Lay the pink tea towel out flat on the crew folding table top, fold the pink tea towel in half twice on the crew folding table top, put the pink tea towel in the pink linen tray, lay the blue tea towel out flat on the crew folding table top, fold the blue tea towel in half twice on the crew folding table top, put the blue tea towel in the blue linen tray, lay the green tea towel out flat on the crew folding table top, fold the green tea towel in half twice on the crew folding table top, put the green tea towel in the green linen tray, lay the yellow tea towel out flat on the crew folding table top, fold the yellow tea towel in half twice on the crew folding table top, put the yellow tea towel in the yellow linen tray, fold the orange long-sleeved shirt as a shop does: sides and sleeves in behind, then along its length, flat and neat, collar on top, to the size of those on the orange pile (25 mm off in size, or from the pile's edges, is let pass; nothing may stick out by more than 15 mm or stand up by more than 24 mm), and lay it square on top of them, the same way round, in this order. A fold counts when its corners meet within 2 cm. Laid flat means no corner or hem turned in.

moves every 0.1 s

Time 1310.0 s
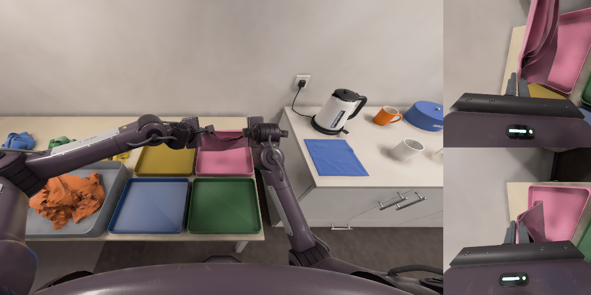C550 R529619380493566575505575434005e558621258 L479620379523562575513574434003e394567289 E500550

R501516538503501502500 L500517538503500501500
R501516533503500501500e479493517 L500516534502500501500
R501516526e484493515 L500514527502500501500
R501516520e491493513 L499514520502500502500
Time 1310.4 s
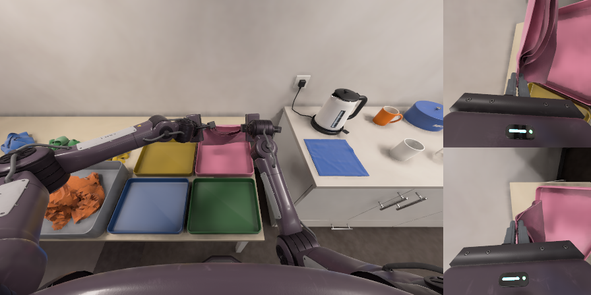C550 R529627393492564577504577436005e550618265 L479628393522561577512576436003e401570294 E500550

R501516517e495494513 L500514517501500502500
R502517516501499500500 L500515517500501502500
R502517516500499499500 L500515517
R501515516 L501514517501500502500
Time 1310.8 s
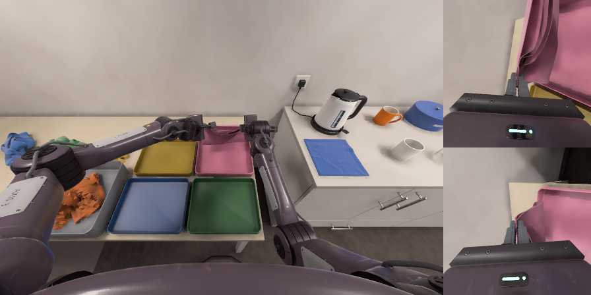C550 R529635401492564577505577437005e548616270 L479634401521561576509577436003e407572297 E500550

R500514515500500499500 L501515515501500502500
R500512512 L501513513
R500508508 L501508509501501501500
R500505504 L501503505
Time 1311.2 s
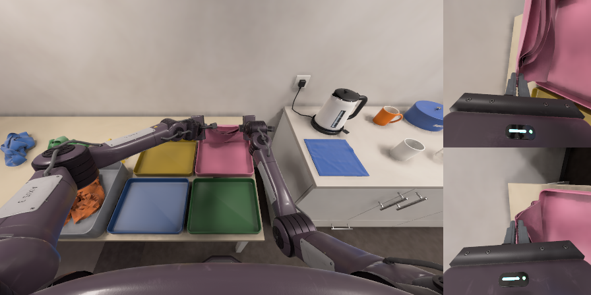C550 R529640407492564577506577436005e548613274 L479640407520561577506577437003e413575300 E500550

R501501501501499500500 L500501501
hold
R501499498500500500500
hold
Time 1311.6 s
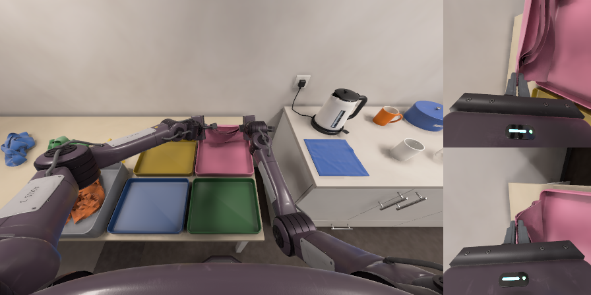C550 R529640407492563577506577437005e548613275 L479640407520561577507577437003e414575300 E500550

hold
hold
R501498498 L501497498
R502497498 L502496498
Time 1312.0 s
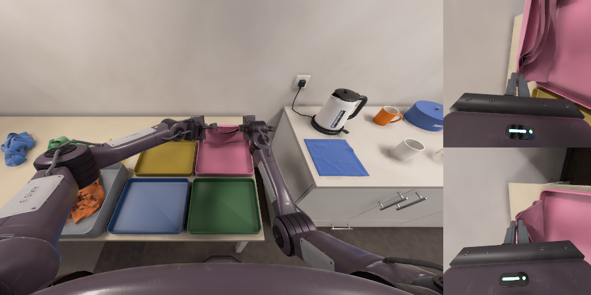C550 R529640407492563577506577437005e548613275 L479640407520561577507577437003e414575300 E500550

hold
L501498499
R501499499
hold
R501499498
